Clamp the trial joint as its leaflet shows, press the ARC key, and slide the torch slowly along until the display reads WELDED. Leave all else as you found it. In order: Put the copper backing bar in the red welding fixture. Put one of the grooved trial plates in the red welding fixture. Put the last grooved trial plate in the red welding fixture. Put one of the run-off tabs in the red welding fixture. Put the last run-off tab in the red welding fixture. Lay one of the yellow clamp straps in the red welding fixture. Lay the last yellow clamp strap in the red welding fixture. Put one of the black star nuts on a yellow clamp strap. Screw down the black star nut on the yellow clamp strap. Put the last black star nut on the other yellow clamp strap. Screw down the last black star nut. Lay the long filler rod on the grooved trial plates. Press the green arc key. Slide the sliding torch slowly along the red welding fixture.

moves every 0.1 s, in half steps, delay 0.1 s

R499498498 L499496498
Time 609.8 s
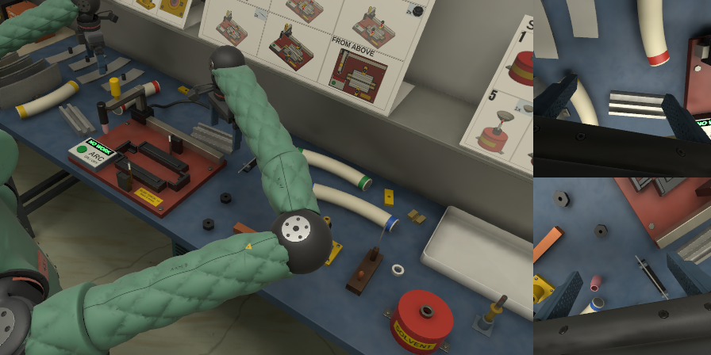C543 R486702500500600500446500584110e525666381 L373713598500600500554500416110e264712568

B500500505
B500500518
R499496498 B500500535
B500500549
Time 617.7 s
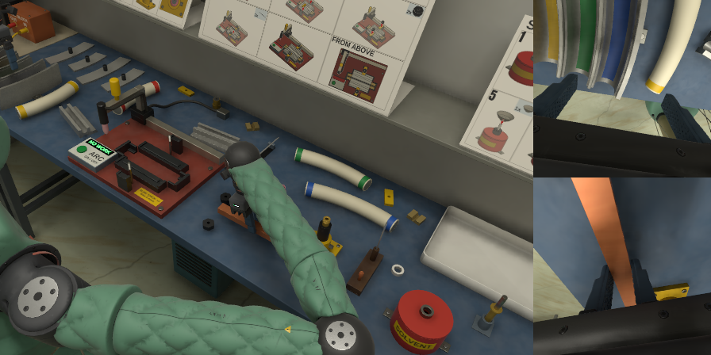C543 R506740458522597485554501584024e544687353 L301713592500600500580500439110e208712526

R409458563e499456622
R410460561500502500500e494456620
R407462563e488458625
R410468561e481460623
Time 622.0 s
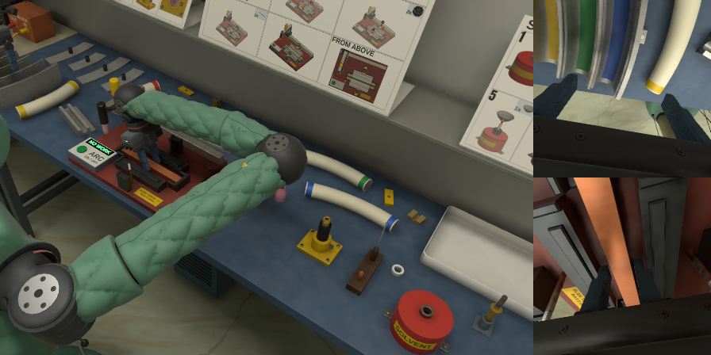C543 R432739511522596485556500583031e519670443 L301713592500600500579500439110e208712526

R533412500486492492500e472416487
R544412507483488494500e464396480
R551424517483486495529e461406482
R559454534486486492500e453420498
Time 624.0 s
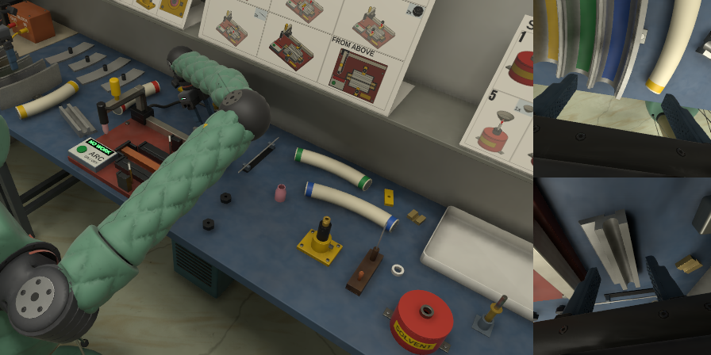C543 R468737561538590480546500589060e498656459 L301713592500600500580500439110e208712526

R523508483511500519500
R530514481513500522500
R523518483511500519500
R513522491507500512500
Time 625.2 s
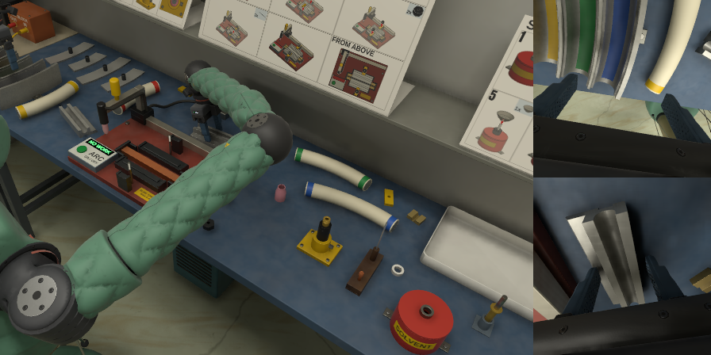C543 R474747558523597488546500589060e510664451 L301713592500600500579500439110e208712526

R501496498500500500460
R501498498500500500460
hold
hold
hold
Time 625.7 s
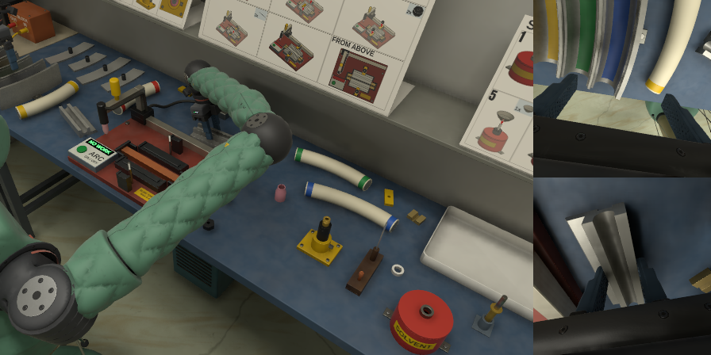C543 R474747558523597488546500589038e510664451 L301713592500600500579500439110e208712526

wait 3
R499482496e489494510
R496466491502500499500
R487444478505502495500
R476426465510502492500
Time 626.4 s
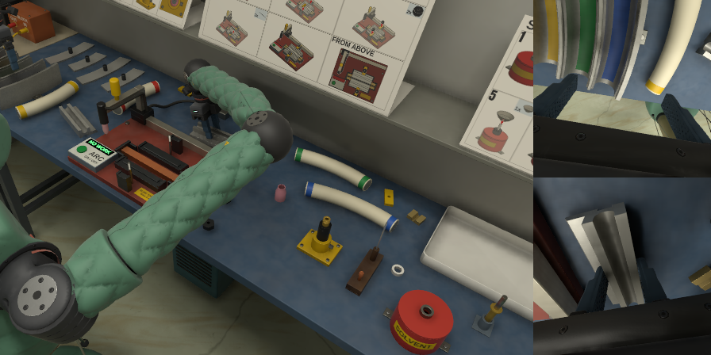C543 R473743557524597490547498588038e510660448 L301713593500600500579500439110e208712526

R465408452513500489500
R459402442516500486500
R454406437516502486500e487434462
R454412437518502486500e485438461
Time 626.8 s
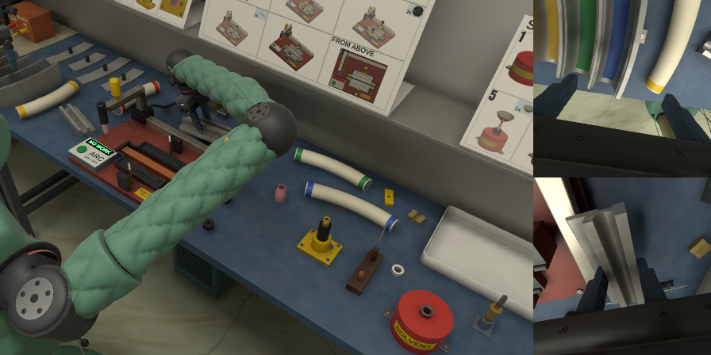C543 R464724544533594502547482587038e511647438 L301712592500600500580500439110e208712526

R454412437518502486500e483438461
R453412434518502486500e481438462
R452414432516502488500e479440462
R450414431516502488500e475442462
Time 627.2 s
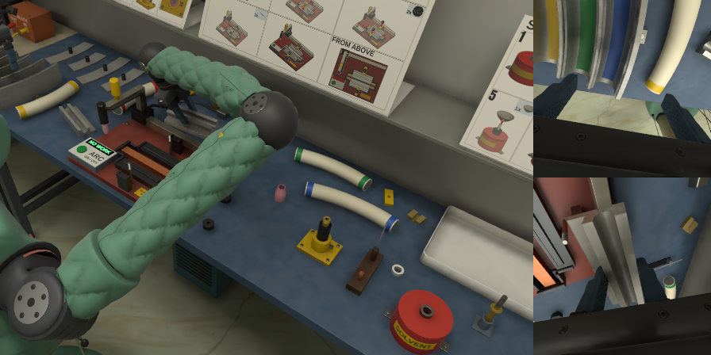C543 R454708531541590513546467583038e508634427 L301713592500600500580500439110e208712526

R446420430516502488500e472444466
R447426435515504489500e471448470
R449442441510504494500e472458480
R453460449e475472492
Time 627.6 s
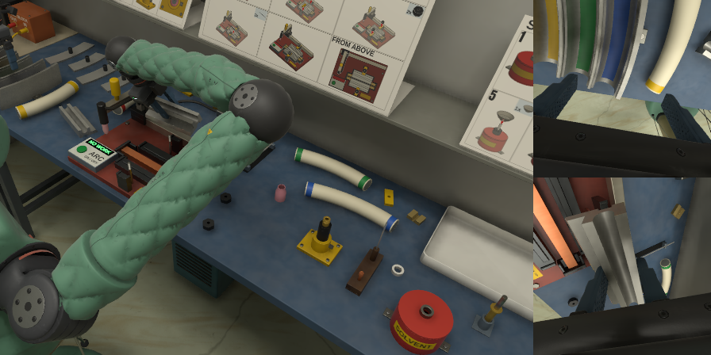C543 R444697519546587520545458578038e504623418 L301713592500600500580500439110e208712526

R460492465495504503500e482490514
R466522481487504509500e490512537
R477554500480504515500e499534560
R486576515475504518500e508554574
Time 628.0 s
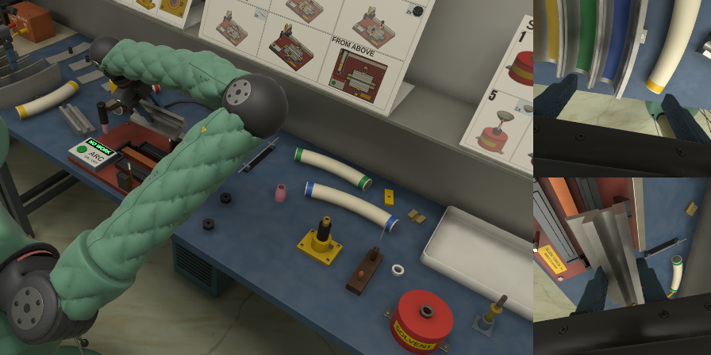C543 R436702515540591512550467580038e503624421 L301713592500600500580500439110e209712526

R494582523472504520500e508564581
R496578524473502518500e509568577
R494560517480502515500e502556563
R490546508485502511500e499544551
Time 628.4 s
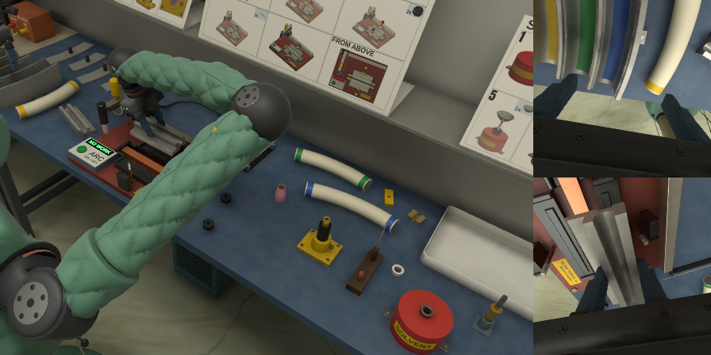C543 R435721521526596493555491583038e506637434 L301713593500600500579500439110e208712526

R495530505487502509500e498536541
R501524504488502507500e499534535
R505526505491502504500e500532531
R505526503496500501500e497526528
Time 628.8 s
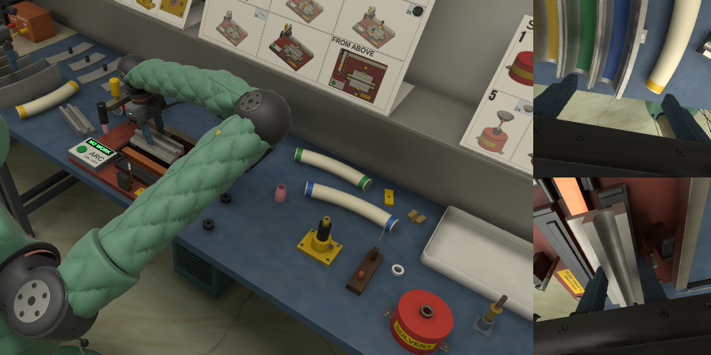C543 R435728522522597487557499582038e507643439 L301713592500600500580500439110e208712526

R502516501e496516522
R499498496498500499500e494506515
R499488496e493502513
Re493504513
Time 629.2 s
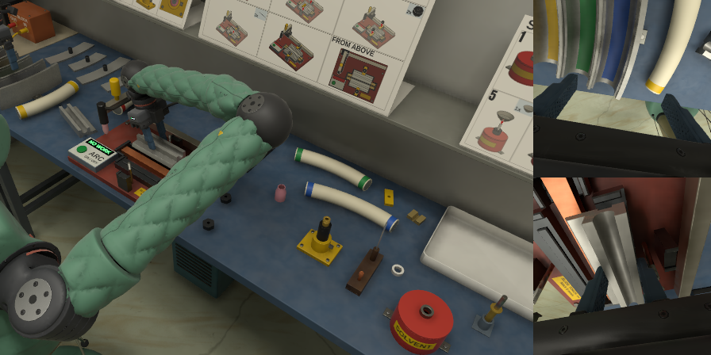C543 R435731522521597486557500583038e507645440 L301713592500600500579500439110e208712526

hold
hold
R501498498498500499500
R499506496
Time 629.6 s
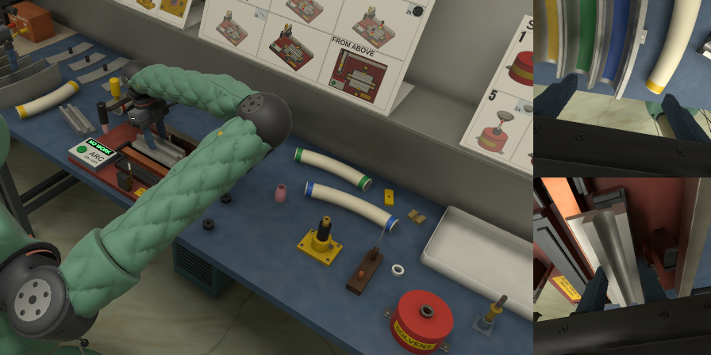C543 R435732522521597486557500583038e508645440 L301713592500600500580500439110e208712526

R499512496
R501510498e494510517
R501508498e494510517
R499506498e494510517
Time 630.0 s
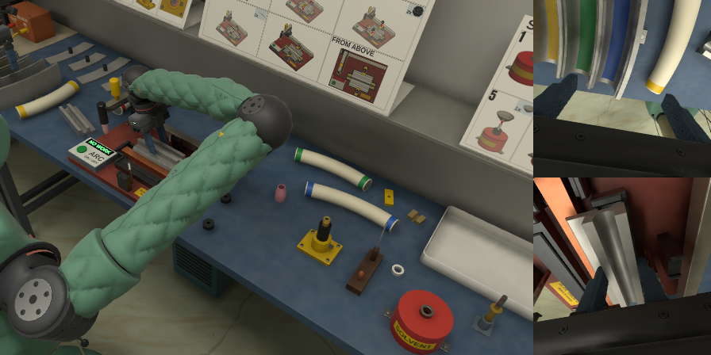C543 R435736522521597485557500583038e508647442 L301713592500600500579500439110e208712526

R499500498e494508517
R501496498e495506513
Re495504511
hold
R501500496500500500510
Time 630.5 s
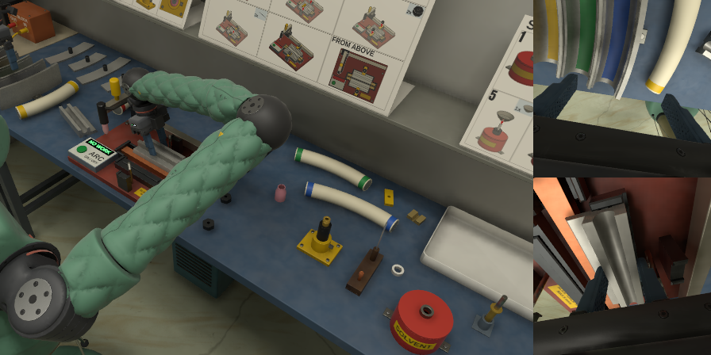C543 R435737522521597485557500582038e508647442 L301713592500600500579500439110e208712526

R501500496500500500506
hold
R501498498
hold
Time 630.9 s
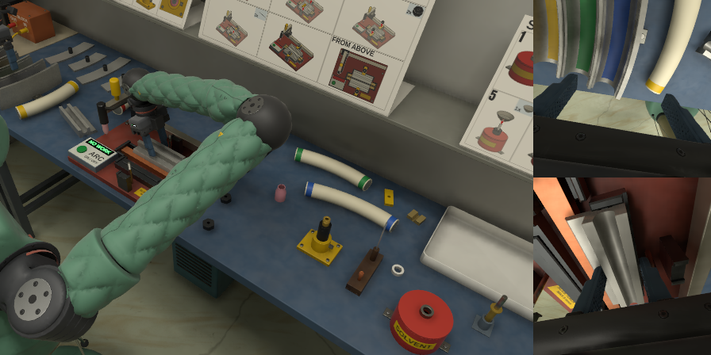C543 R435737522521597485557500582044e508648442 L301713592500600500580500439110e208712526

hold
hold
R501476496
R499458496
R489454493502500501500
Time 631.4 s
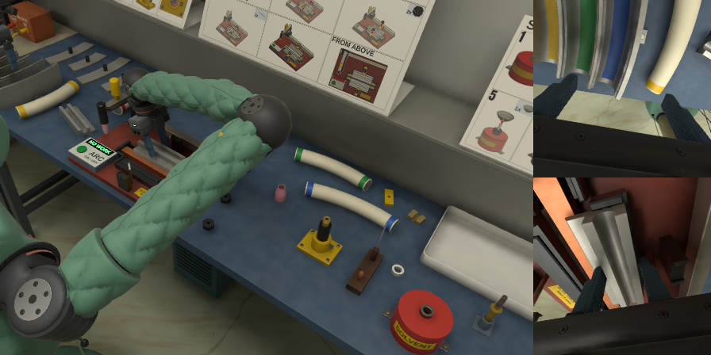C543 R435733522521597485557500582044e508646441 L301713592500600500579500439110e208712526

R475464485506502502500e485482500
R450474477512504503500e481478501
R425480470518504503500
R407488468522506504500
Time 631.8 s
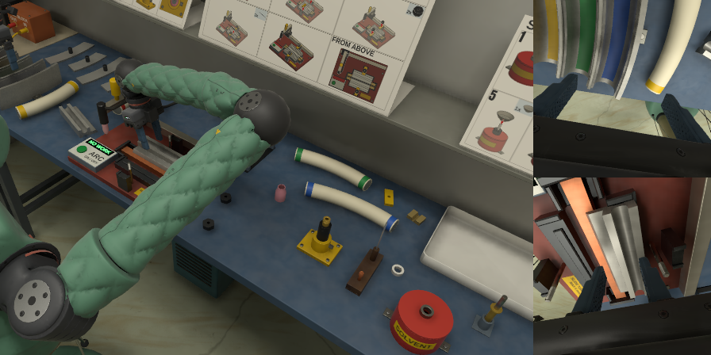C543 R428728519520598491558496581044e505640440 L301713592500600500580500439110e208712526

R396492469521506506516
R392496478519506507500e451478539
R388500492515508506500e437478552
R389500506513508505500e426484563
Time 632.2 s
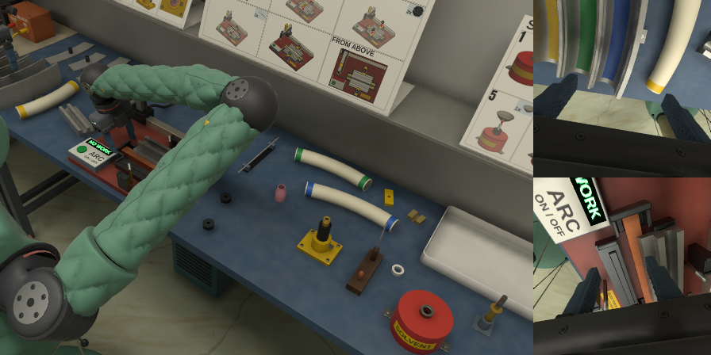C543 R403728514517598505563486577060e495634446 L301712592500600500580500439110e208712526

R390502519509508504500e420494570
R394504533505508503500e416502575
R402508543503508505500e418514576
R408512559502510509500e427526576
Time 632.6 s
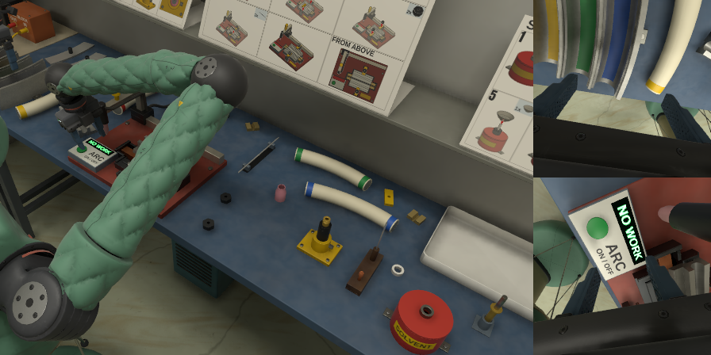C543 R383729520515598508567484573060e478633459 L301713592500600500579500439110e209712526

R422512571501510513500e438538571
R437510583499508512500
R447510594499508512500
R454508598497506510500
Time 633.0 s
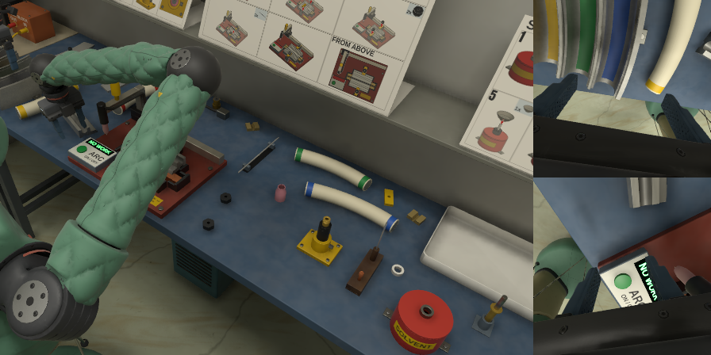C543 R368732536508599507573489568060e467641472 L301713592500600500579500439110e209712526

R458508599496506507500
R459508601496504507500
R461510595496504507500
R466510584497504505500
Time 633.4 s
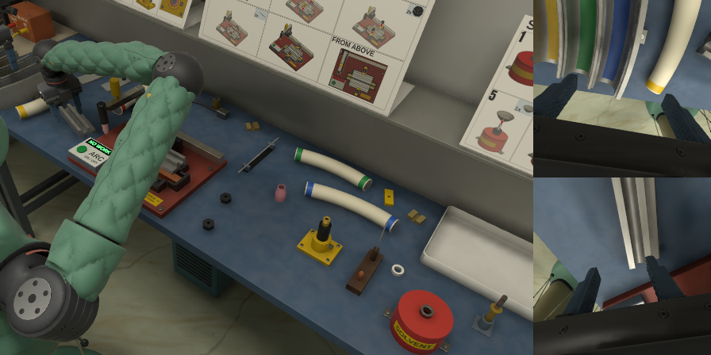C543 R358734557503600503576496565060e455651484 L301713592500600500580500439110e209712526

R472512575497504503500e435548545
R480514555
R487514536499502502500
R495508517
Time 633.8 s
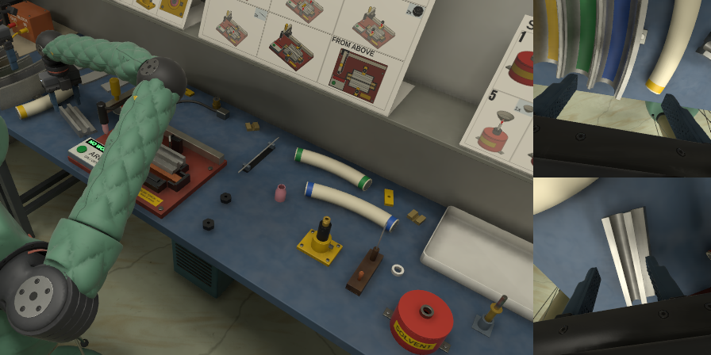C543 R352738572500600500577500563060e446658490 L301713592500600500579500439110e209712526

hold
hold
hold
R510506486
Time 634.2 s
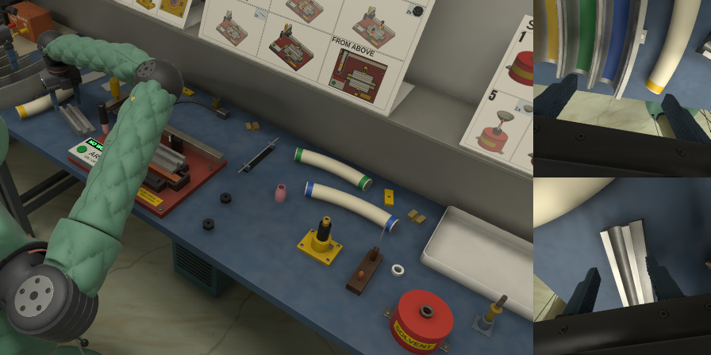C543 R352738573500600500578500563060e446659490 L301713592500600500579500439110e209712526

R518518478
R518526480
R507526489
R502528494
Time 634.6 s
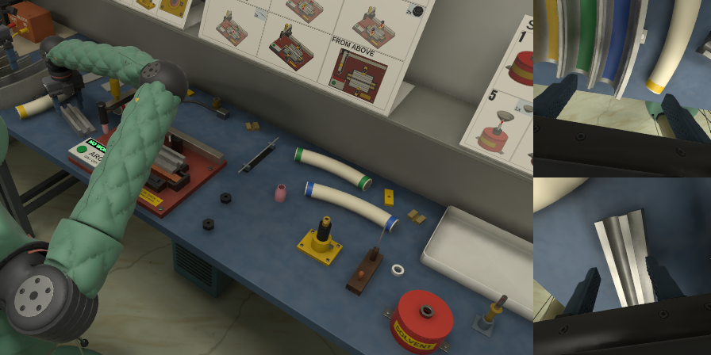C543 R355744570500600500578500563060e450660490 L301713592500600500579500439110e209712526

R499528496
R501518496
hold
R501496498
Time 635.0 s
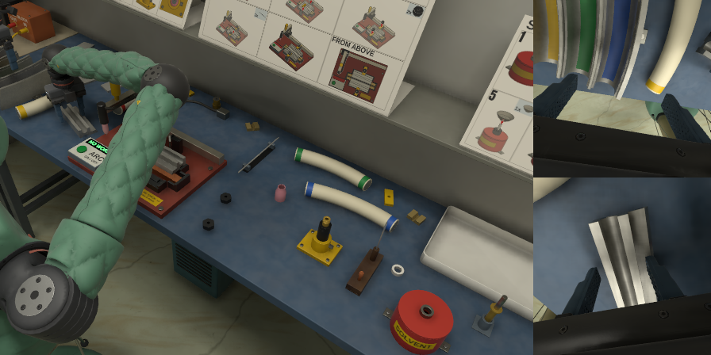C543 R355748570500600500578500563060e450662491 L301713592500600500580500439110e209712526

R501496498500500500460
R501496498500500500460
R501496498500500500460
R499496496500500500460
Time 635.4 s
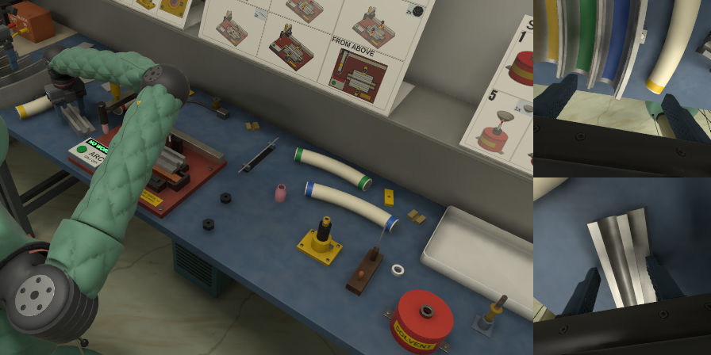C543 R355748570500600500578500563037e450662491 L301713592500600500579500439110e209712526

R499496496500500500462
hold
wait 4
R501476496
R501454496
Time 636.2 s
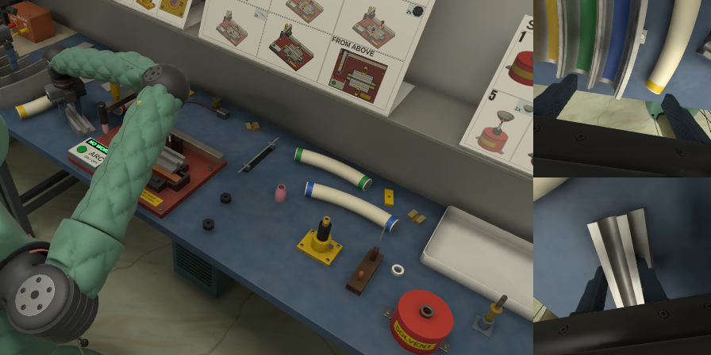C543 R355748570500600500577500563038e450662491 L301713592500600500579500439110e209712526

R503418495501500498500
R505388489499498496500
R509372482e488452482
R515376473499496496500e495452478
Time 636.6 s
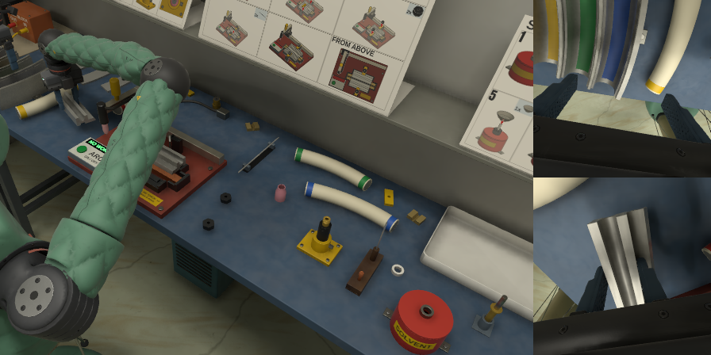C543 R355729568501600499577500564038e450653486 L301713592500600500579500439110e209712526

R524382465499494496500e503452474
R528388456497494495500e508454471
R539398446497494495500e521456466
R550406436497492495500e535460461
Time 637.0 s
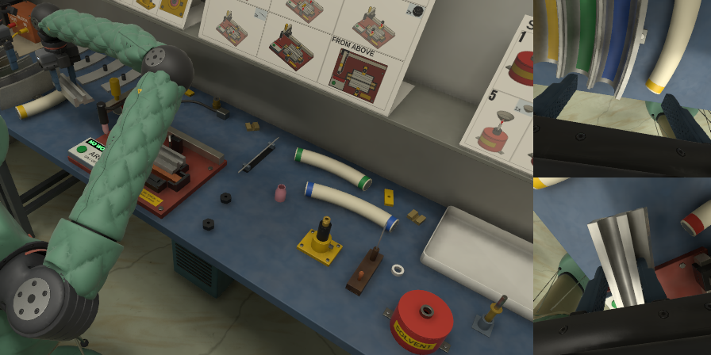C543 R361709560504600498574499567038e456642478 L301713592500600500579500439110e209712526

R562424427499490496500e553468456
R570440421501490498500e566476451
R576462423502492501500e575488449
R582474424501492502500e582498447
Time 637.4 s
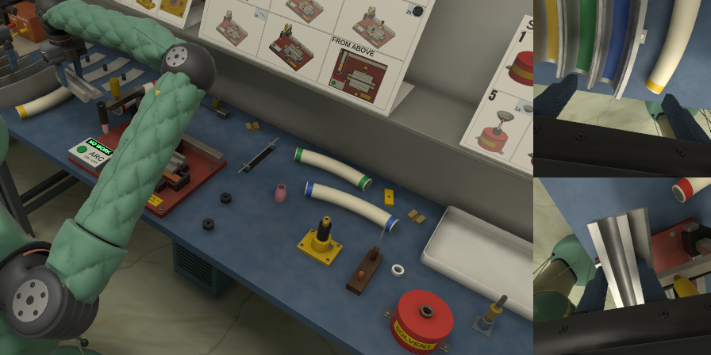C543 R377698543504600500569498572038e472635465 L301713592500600500579500439110e209711526

R585484425501490502500e585506443
R587488426503488503500e586510440
R589492426503488503500e586516438
R589498428502488501500e582520439
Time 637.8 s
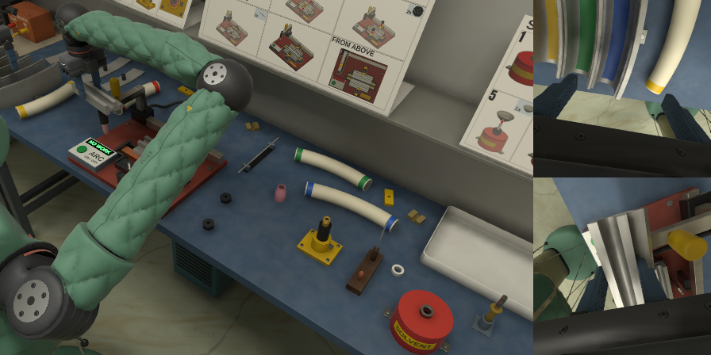C543 R393698530501600502564498577038e492637450 L301713592500600500580500439110e209712526

R584510431500490500500e575526443
R582524432498492499500e570532444
R577540433498492499500e567538447
R572550436498494499500e562540452
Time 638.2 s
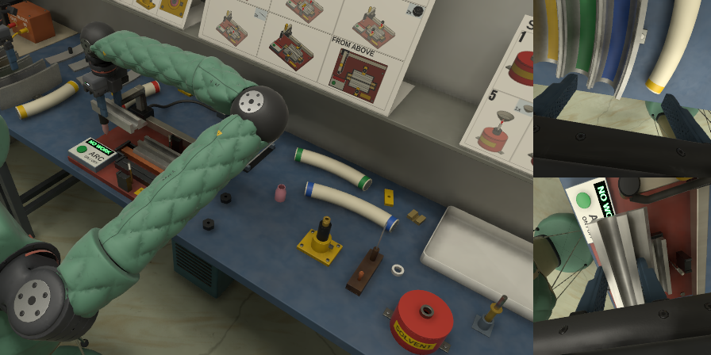C543 R409705516499600502559499581038e509643436 L301713592500600500580500439110e208712526

R563564442497496497500e551542464
R550572451497496497500e539544477
R531574467e526542494
R520568480e517536506
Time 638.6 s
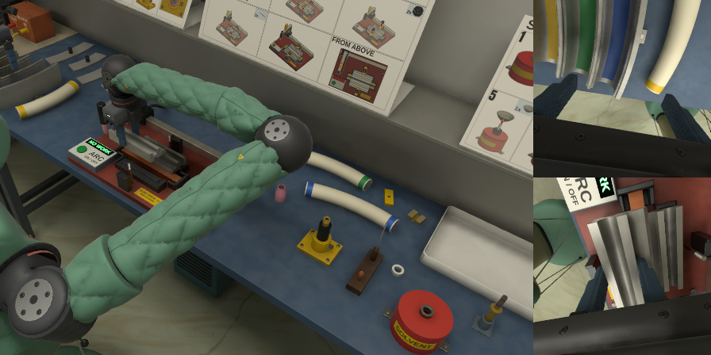C543 R420721506499600501556500583038e519652429 L301713592500600500580500439110e208712526

R509554488e506528516
R504536493e502522517
R502514494e496512514
Re495504511
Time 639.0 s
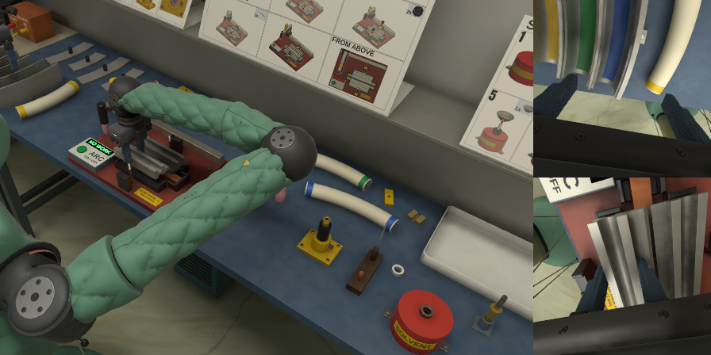C543 R421732505500600500556500583038e521657430 L301713592500600500579500439110e208712526

hold
hold
R501498498499500496500
R502506499497500495500
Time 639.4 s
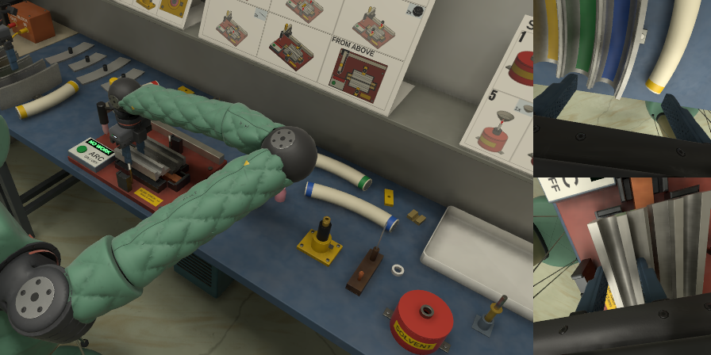C543 R421732505500600500556500583038e521657430 L301713592500600500580500439110e208712526

R502510499
R501510498499500498500e494508515
R499510496e496508514
R499508496e496506514
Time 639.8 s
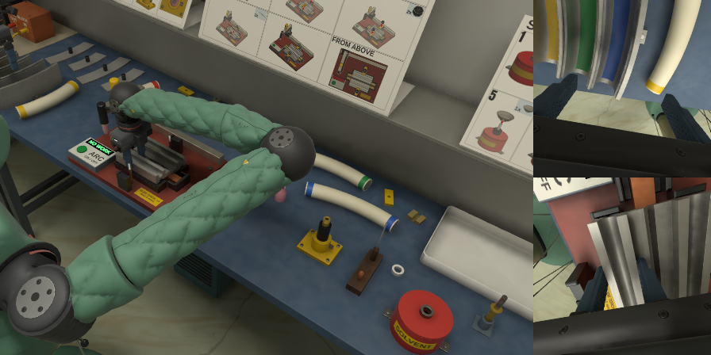C543 R421737505501600499556500583038e521659432 L301713592500600500579500439110e208712526

R501500496e497504512
Re496502509
hold
hold
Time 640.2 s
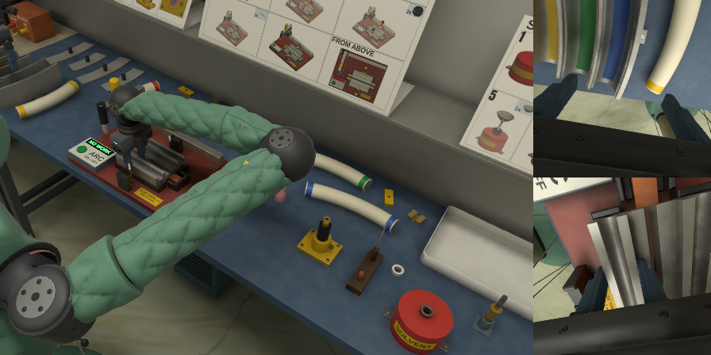C543 R421738505501600499556500583038e521659432 L301713592500600500579500439110e208712526

R501500496500500500510
R501500496500500500506
hold
hold
R501498498
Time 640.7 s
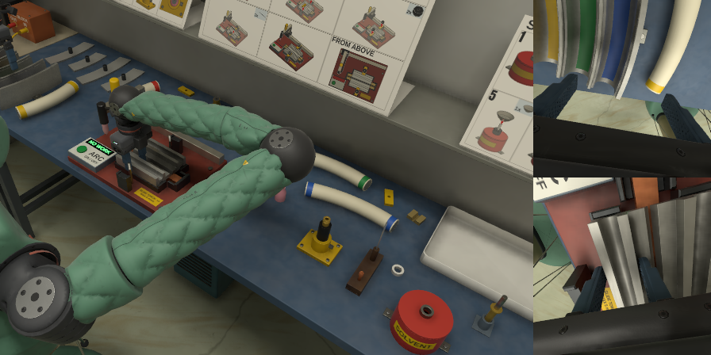C543 R422738505501600499556500583044e521659432 L301713592500600500580500439110e208712526

hold
hold
R501474498e493488502
R502452499e491476496
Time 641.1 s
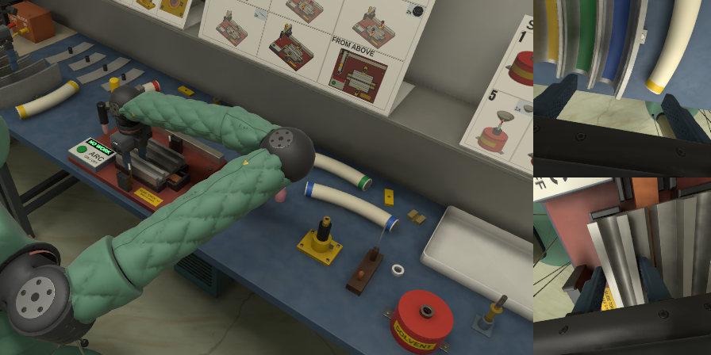C543 R422737505501600499556500583044e521658432 L301713592500600500580500439110e208712526

R514440510504504499500
R531444523508508500500
R555452541514514504500
R577458555517518505500
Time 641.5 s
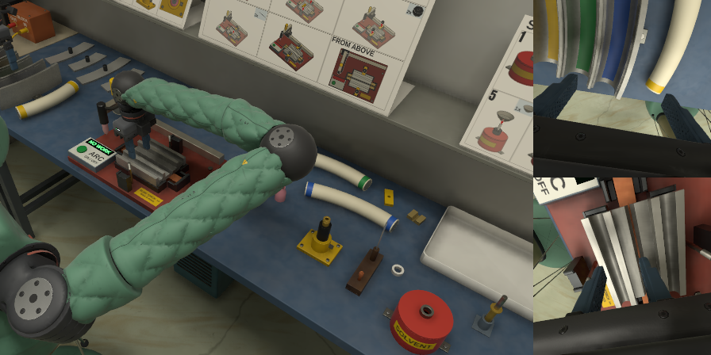C543 R428726510501600504561496579044e522655426 L301713592500600500579500439110e209712526

R591466563519520507500e527518461
R596476562519520507510e526522463
R598490560516520508500e526530470
R592502559514518508500
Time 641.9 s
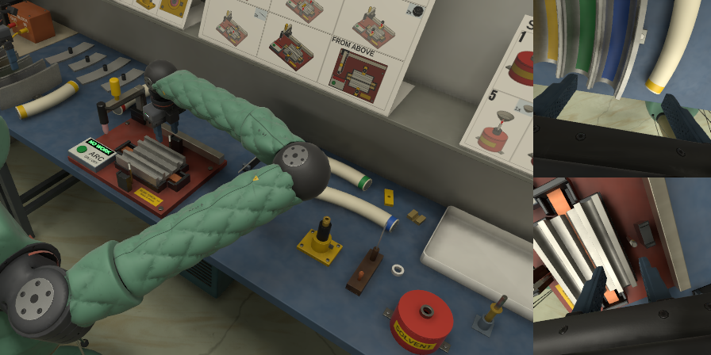C543 R447721524497599517572491569054e528659416 L301713592500600500580500439110e208712526

R591516563514518508500
R590528569516518508500
R585538572516518510500e515546506
R580542572516520510500e511546513
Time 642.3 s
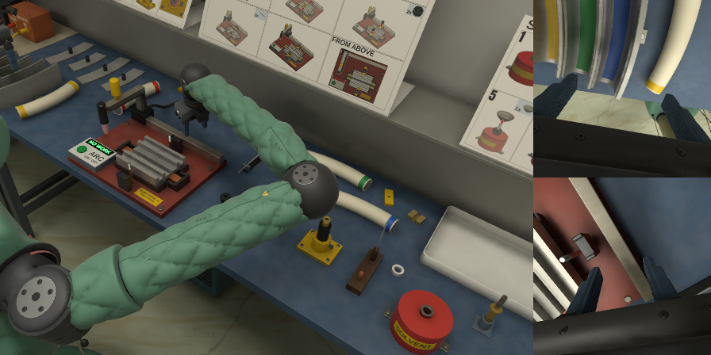C543 R466727538493596527581490558054e533668414 L301713592500600500580500439110e208712526

R576540573516520510500e510550519
R574538573514518510500e506550526
R577532578514518510500
R577526578512518511500
